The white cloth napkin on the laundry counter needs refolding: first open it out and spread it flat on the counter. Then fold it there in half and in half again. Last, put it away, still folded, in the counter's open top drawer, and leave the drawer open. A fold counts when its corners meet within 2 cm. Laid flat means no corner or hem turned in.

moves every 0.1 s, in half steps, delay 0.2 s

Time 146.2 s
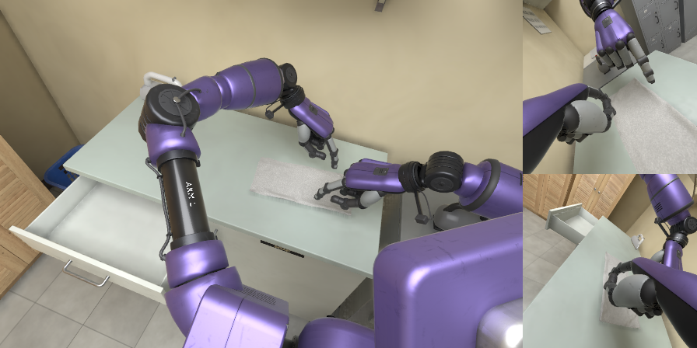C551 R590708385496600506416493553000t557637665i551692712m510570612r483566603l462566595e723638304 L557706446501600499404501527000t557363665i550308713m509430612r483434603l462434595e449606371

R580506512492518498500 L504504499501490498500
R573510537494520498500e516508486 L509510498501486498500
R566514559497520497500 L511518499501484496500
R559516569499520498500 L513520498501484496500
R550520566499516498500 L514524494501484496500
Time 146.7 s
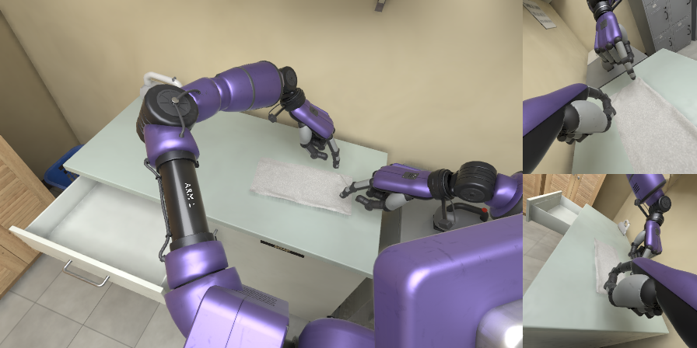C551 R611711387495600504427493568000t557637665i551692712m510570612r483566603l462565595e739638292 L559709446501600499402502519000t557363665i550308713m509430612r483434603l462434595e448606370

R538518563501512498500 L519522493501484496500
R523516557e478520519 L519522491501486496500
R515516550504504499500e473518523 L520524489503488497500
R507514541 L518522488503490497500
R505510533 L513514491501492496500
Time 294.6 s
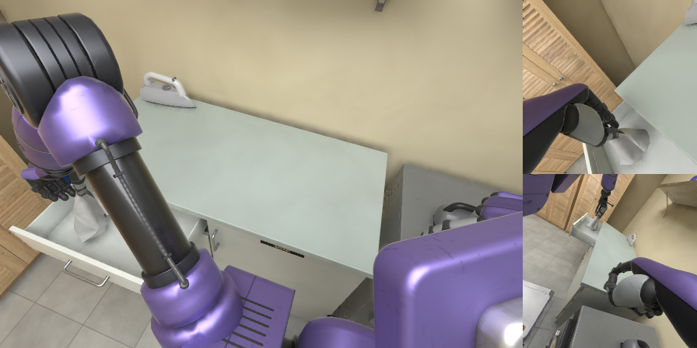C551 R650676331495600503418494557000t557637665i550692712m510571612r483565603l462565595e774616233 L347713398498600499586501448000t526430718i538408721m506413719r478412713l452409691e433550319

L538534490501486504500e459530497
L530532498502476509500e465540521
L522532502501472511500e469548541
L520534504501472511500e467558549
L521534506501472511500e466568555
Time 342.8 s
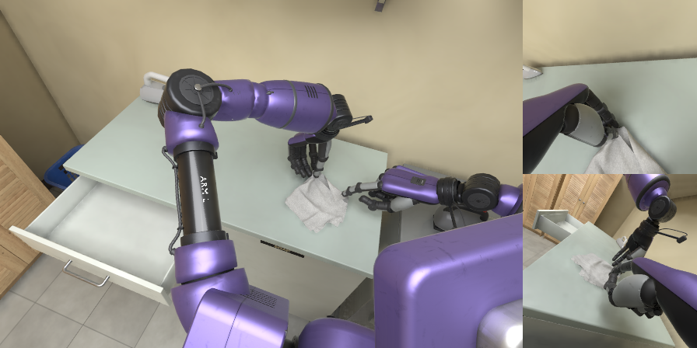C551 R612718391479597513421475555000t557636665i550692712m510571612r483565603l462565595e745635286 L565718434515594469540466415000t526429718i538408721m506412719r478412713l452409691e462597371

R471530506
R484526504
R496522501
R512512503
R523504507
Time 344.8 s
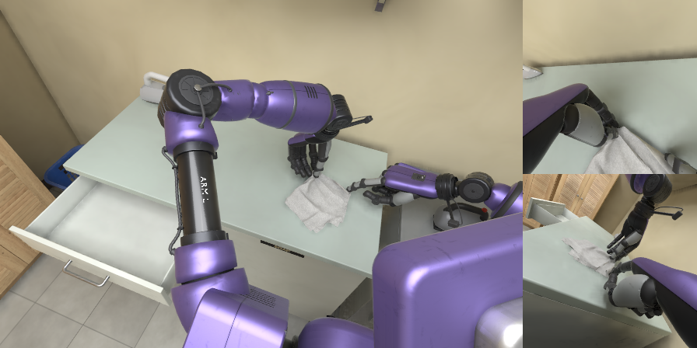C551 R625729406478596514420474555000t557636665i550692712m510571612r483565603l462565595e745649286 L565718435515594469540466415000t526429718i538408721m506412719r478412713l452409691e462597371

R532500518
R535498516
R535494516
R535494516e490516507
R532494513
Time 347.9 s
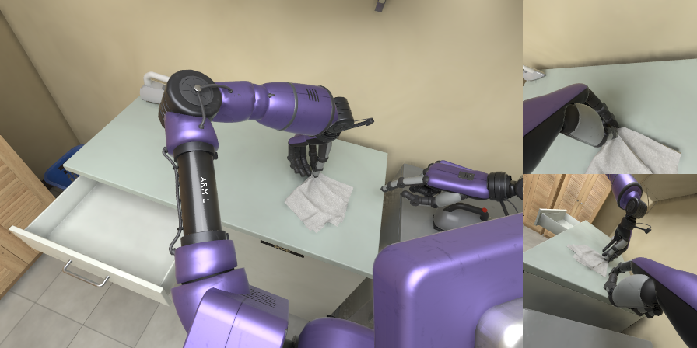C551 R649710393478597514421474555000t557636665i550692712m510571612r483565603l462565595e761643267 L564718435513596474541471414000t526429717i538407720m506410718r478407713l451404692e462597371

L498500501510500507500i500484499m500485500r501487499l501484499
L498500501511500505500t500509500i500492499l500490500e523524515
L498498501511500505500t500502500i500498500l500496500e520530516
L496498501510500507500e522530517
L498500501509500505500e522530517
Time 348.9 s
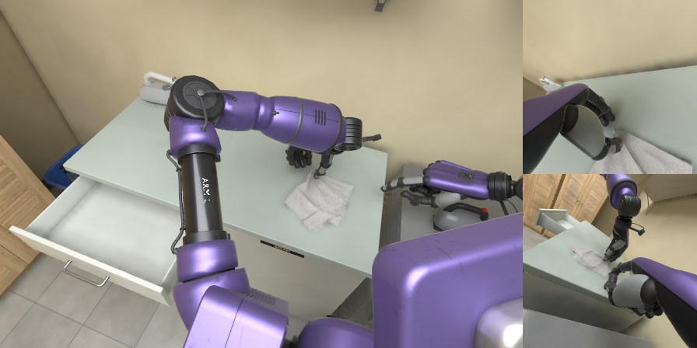C551 R649710393478597515421474555000t557636665i550692712m510571612r483565603l462565595e761643267 L563718439502600496543496410050t526457717i537380719m507380719r478379713l452376691e463602373

L488502521503500503500
L486502527
L485502525502500501500
L483500522504500501500
L485496523
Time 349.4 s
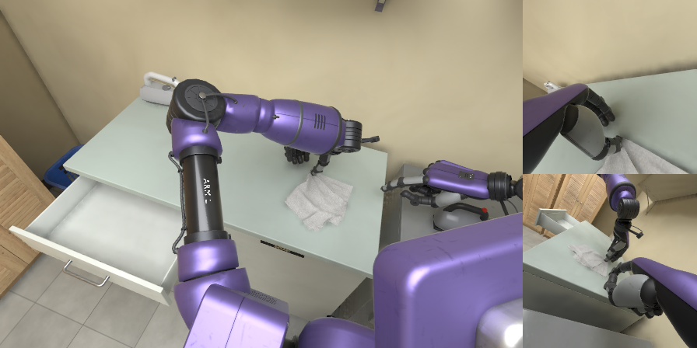C551 R649710393478597515421474555000t557636665i550692712m510571612r483565603l462565595e761643267 L560718445499600501543501410050t526457717i537380719m507380719r478379713l452376691e464605374

L488476521
L489460518
L491456502502508501500
L493464488502518501500e482506497
L493468479502524501500
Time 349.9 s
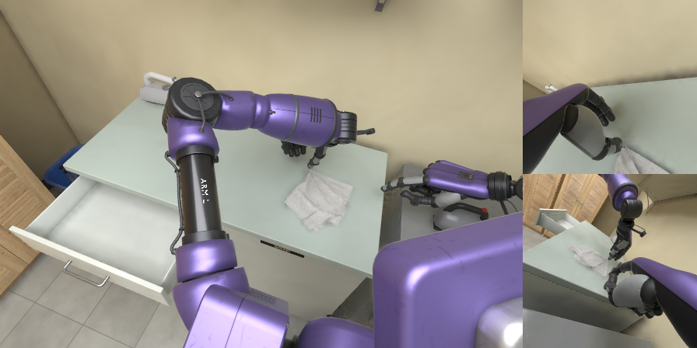C551 R649710393478597514421474555000t557636665i550692712m510571612r483565603l462565595e761643267 L557713451499600502542503409050t526457717i537380719m507380719r478379713l452376691e462603373

L493466475501528498500
L493460473501532498500
L494458471501534498500
L493460473498532499500
L491468473498532499500e466494482
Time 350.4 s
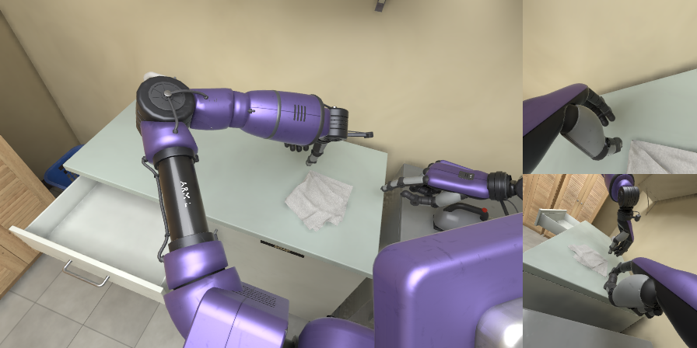C551 R649710393478597514421474555000t557636665i550692712m510571612r483565603l462565595e761643267 L555704445499600504516505401050t526457717i537380719m507380719r478379713l452376691e449600368

L494478471499532498500e468490480
L494488469499532498500e470498483
L494492469499532498500
L496496472499532498500
L496498472499532498500e474508488
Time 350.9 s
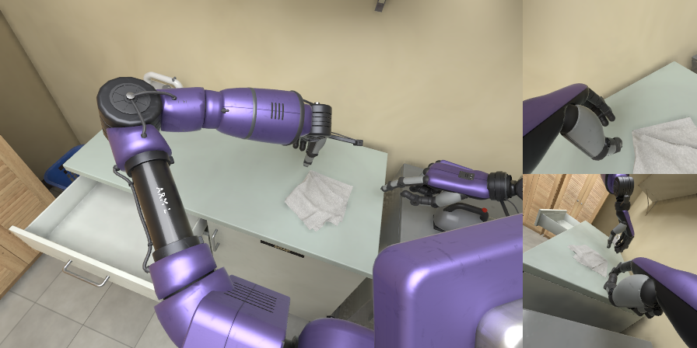C551 R649710393478596515421474555000t557636665i550692712m510571612r483565603l462565595e761643267 L554698438500600505484505401050t526457717i537380719m507380719r478379713l452376691e434597360

L494496469499530496500e481496486
L496494470499530496500
L494496469499532498500
L494498471499532498500
L494498471499532498500
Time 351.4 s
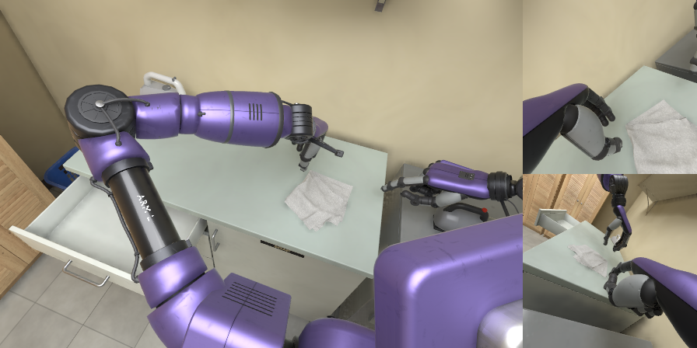C551 R649710393478596515421474555000t557636665i550692712m510571612r483565603l462565595e761643267 L553697431502600505454505411050t526457717i537380719m507380719r478379713l452376691e422597353

L496496470499532498500
L496496470499532498500
L494498471499530498500
L494498471499530498500e494528507
L496498470497532497500
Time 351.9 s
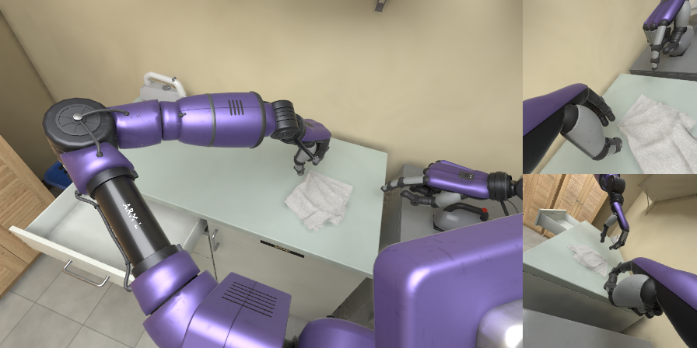C551 R649710393478596515421474555000t557636665i550692712m510571612r483565603l462565595e761643267 L552697423504600504428506431050t526457717i537380719m507380719r478379713l452376691e413602348

L496498470497532497500
L496498472499532498500e509514513
L496498472499532498500e515504515
L496496472496530499500e517508520
L496498470496530499500e521508523
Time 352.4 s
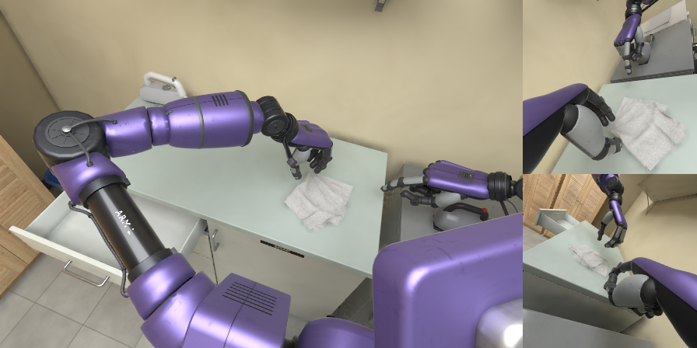C551 R649710393478596515421474555000t557636665i550692712m510571612r483565603l462565595e761643267 L552696416506600504410507457050t526457717i537380719m507380719r478379713l452376691e407608345

L496500470496532499500e523504523
L496496472498532499500e524500524
L496496470498530499500e530498527
L498498470498530499500e532504532
L498498472496530499500
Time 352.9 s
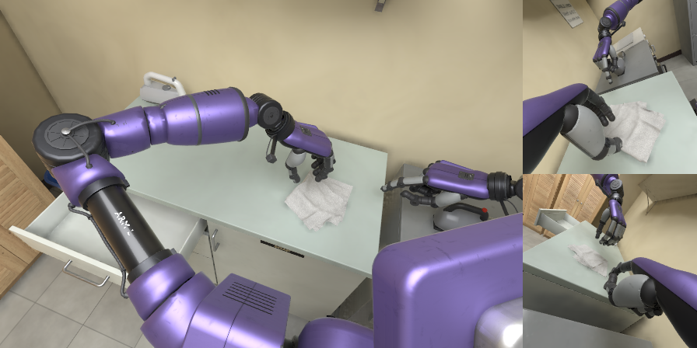C551 R649710393478596515421474555000t557636665i550692712m510571612r483565603l462565595e761643267 L551696408508600502401509488050t526457717i537380719m507380719r478379713l452376691e406609345

L497498474496528501500
L496500478496522501500e535496531
L497500480498518501500e539484530
L499498487498510501500e536486527
hold
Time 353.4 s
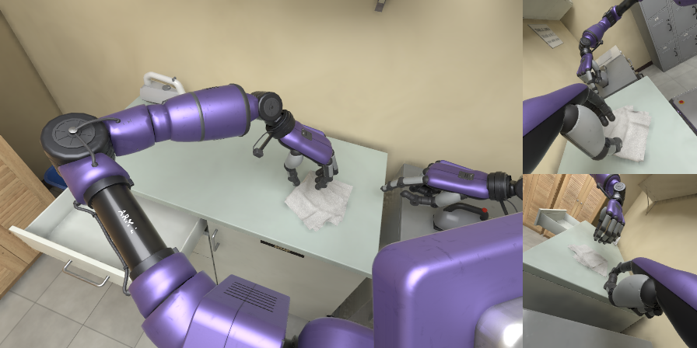C551 R649710393478597515421474555000t557636665i550692712m510571612r483565603l462565595e761643267 L550696402510600500401510514050t526457717i537380719m507380719r478379713l452376691e408611347

hold
hold
hold
hold
L497498497
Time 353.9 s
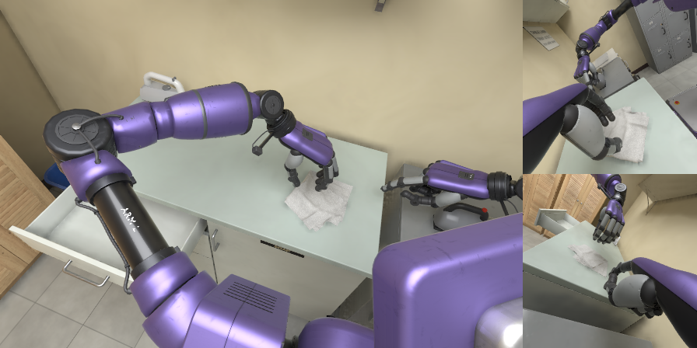C551 R649710393478597515421474555000t557636665i550692712m510571612r483565603l462565595e761643267 L550696401509600498402509516050t526457717i537380719m507380719r478379713l452376691e410609348

hold
hold
hold
Lt507496501i501492501m500498500
Lt549473495i503458501m500479505r499490502l500498500
Lt582440474i506418486m499440506r498469504l495484500
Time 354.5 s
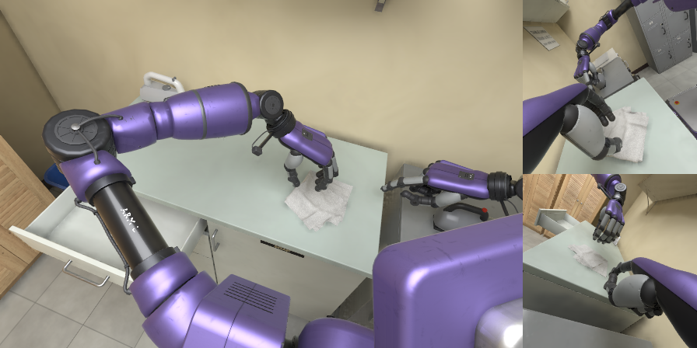C551 R649710393478597515421474555000t557636665i550692712m510571612r483565603l462565595e761643267 L550695401509600498402509516050t527457718i537380719m507380719r478379713l452376691e410609348

Lt578411445i508396461m500388483r494415492l486452490
Lt531400426i506423457m501389462r493396470l481427471
Lt488422438i504459468m502431465r495420464l486439467
Lt477458468i502483483m501477483r498463475l493462471
Lt486489495i501495495m500500499
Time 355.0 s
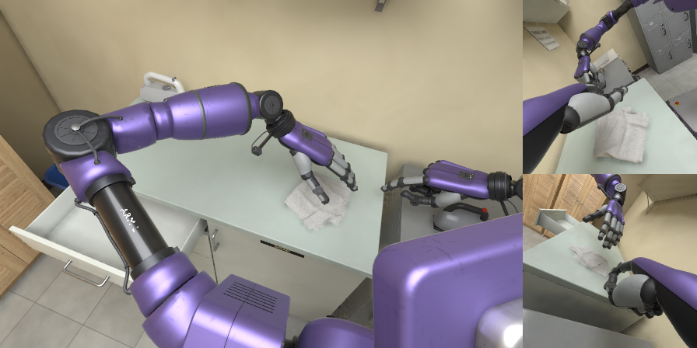C551 R649710393478597515421474555000t557636665i550692712m510571612r483565603l462565595e761643267 L550695401510600498402510516063t622346649i546260681m507252698r471276696l434310672e409609348

Lt494507511i502510511m500538522r501514511l499498497
Lt488521524i503534529m500634522r505591532l504541526
Lt474531527i503544533m501676454r510663489l520616519
Lt462533525i503533522m502629396r511647416l529639460
Lt470519508r498576400l521591419
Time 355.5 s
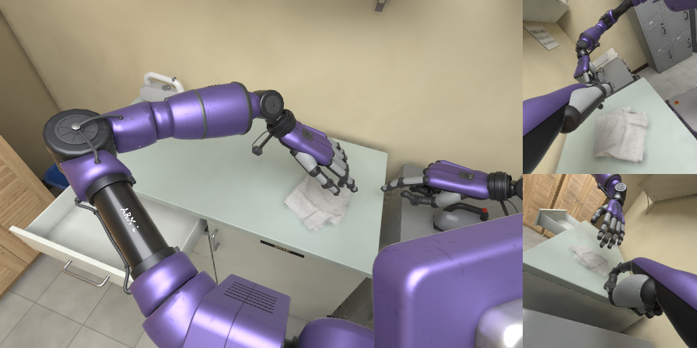C551 R649710393478597515421474555000t557636665i550692712m510571612r483565603l462565595e761643267 L550695401508600498402509516001t592336652i549275694m508344720r476321711l434316673e410609348

Lt483507500i500513506r502512437l514527435
Lt497503498m500499491r502499480
Li499507503m500499497r501498492l501499496
R489502501 L504506495t501503501l501499497
R471508508 L510520488l501499497
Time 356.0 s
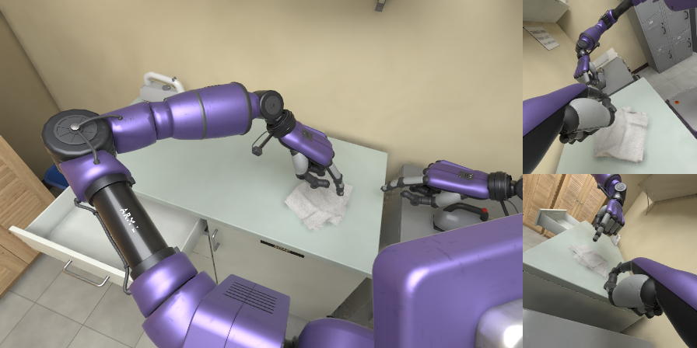C551 R649710393478597515421474555000t557636665i550692712m510571612r483565603l462565595e761643267 L550695401509600499402509516000t557361665i551307712m509430613r483435605l462437602e409609347

R450518515e463514550 L516536480l500499497
R438524522e454512560 L521546477l500500497
R431522524e452516559 L524550476l500499497
R429522521e450520558 L524552474
R434522521e452520553 L524548476
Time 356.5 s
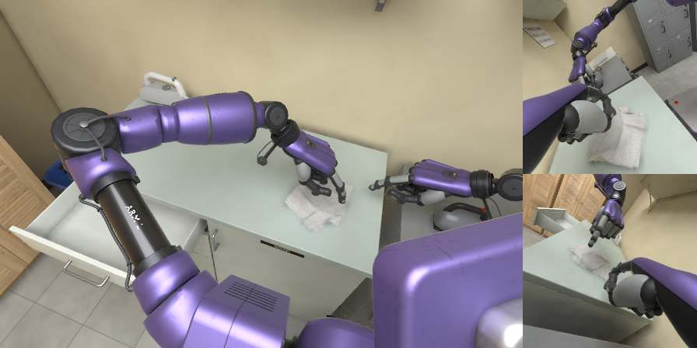C551 R638715398478597513421474555000t557637665i550692712m510571612r483565603l462565595e756643274 L554704397508600498402508516000t558363666i551308712m509430612r483434603l462435597e412609350

R441522516e456524546 L521542477e537498529
R454524514e463528535 L515538484e538496527
R469528508 L507536490e530508525
R478528504 L502534494e523518523
R483524501 L499528496e521522523
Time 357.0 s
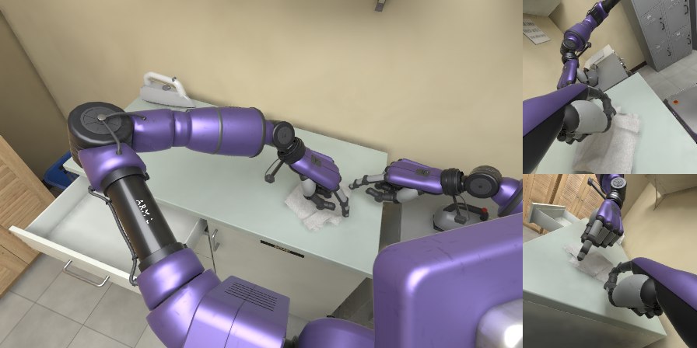C551 R623722404479597513420475555000t557637665i550692712m510571612r483565603l462565595e745644286 L560717392508600498402508516000t558363666i551308712m509430612r483434603l462434595e417608354

R490514499 L499516496e519518520
R497504497 Le518514518
hold
hold
hold
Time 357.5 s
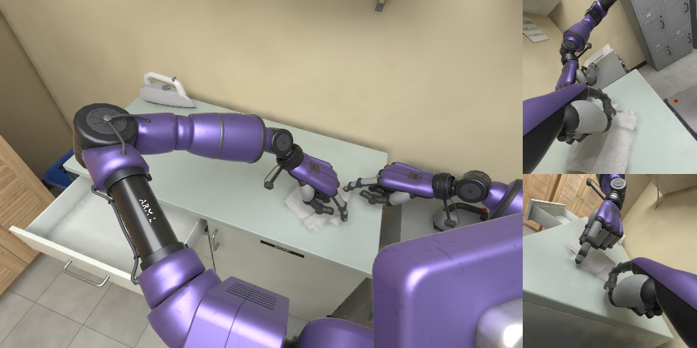C551 R620727405478597514421474555000t557636665i550692712m510571612r483565603l462565595e743646288 L560722392509600498402509516000t558363666i551308712m509430612r483434603l462434595e418610355

hold
hold
R499498498
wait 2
R497504497 L501506498
R497510495 L501514498
R499512496 L499516498
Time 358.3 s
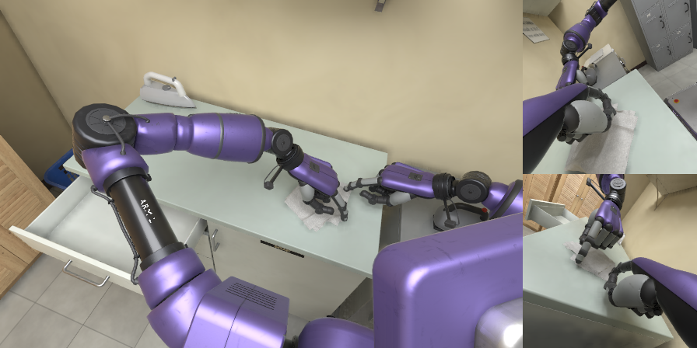C551 R620727405478597515421474555000t557637665i550692712m510571612r483565603l462565595e743647288 L560722392509600498402509516000t558363666i551308712m509430612r483434603l462434595e418610355

R501508498 L499510498
R499504498 L499504498
R497502497
R499502498
hold
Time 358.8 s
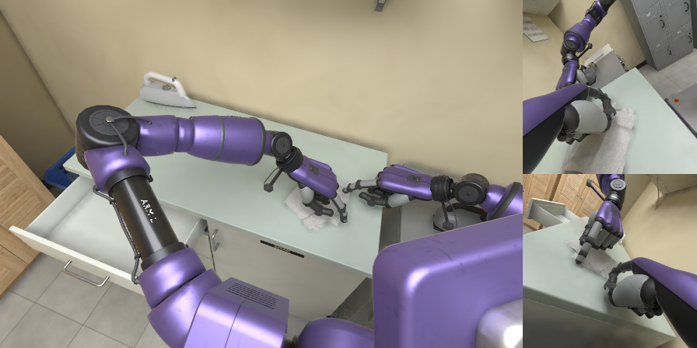C551 R620729404478596514421474555000t557636665i550692712m510571612r483565603l462565595e743648288 L560725392510600498402510516000t558363666i550307712m509430612r483434603l462434595e418612356

hold
hold
R499498502 Li500501501
R503498505
R504498507
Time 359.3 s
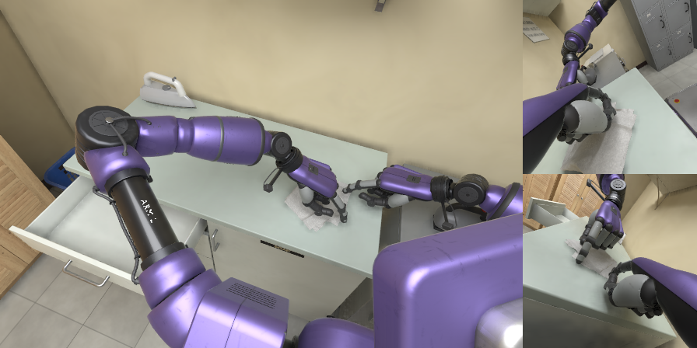C551 R620730404478596515421474555000t557636665i550692712m510571612r483565603l462565595e743649288 L560725392510599498402510516000t558363666i551307712m509430612r483434603l462434595e418612355

R504498507 Li499502500
R502498507
R502498507i500500501
R502498507
R504498507 Li500502501
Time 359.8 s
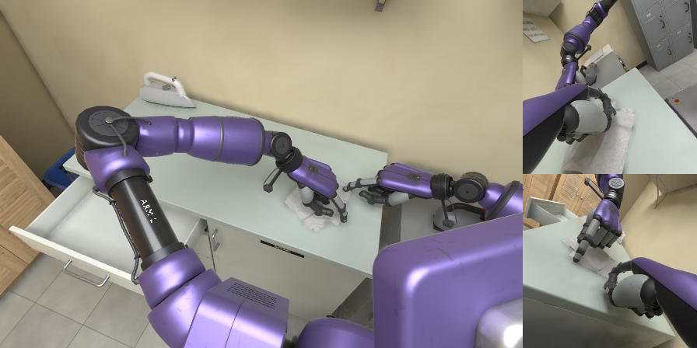C551 R621730407478596514421474555000t557636665i550692712m510571612r483565603l462565595e742650289 L560725392510599498402510516000t558363666i550307712m509430612r483434603l462434595e418612355

R504498507
R503498505
R499498502
hold
Li500503501
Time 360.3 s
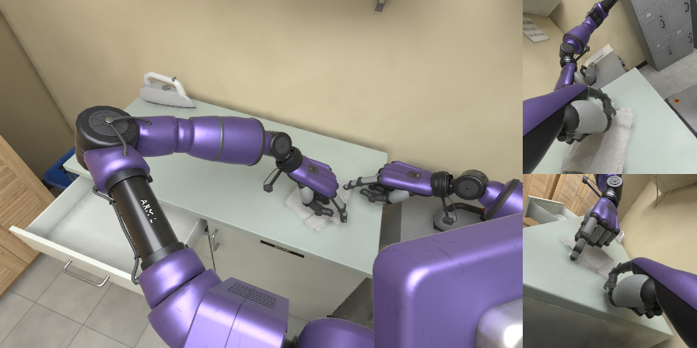C551 R622730409478596514421474555000t557636665i551693713m510571612r483565603l462565595e742651289 L560725392510599498402510516000t558363666i550307712m509430612r483434603l462434595e418612355

Ri499499499
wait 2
R500498500
R501498504i500501501
R503498505 Li500502501
R503498505
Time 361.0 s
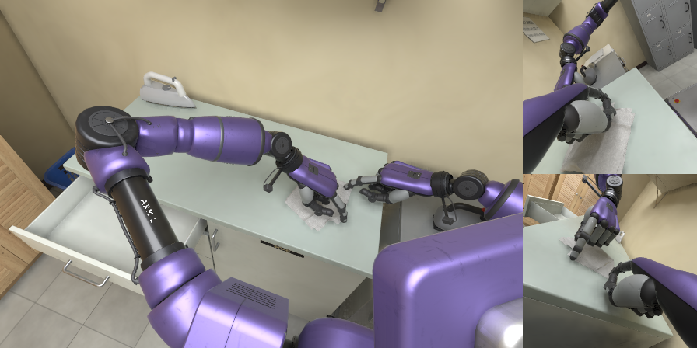C551 R622730409478596515421474555000t557636665i550692712m510571612r483565603l462565595e742651289 L560725392510599498402510516000t558363666i550308712m509430612r483434603l462434595e418612355

R501498504i500499500e481516515
R501498504
L499488498
R501496498 L500472500
R499486498 L494452513
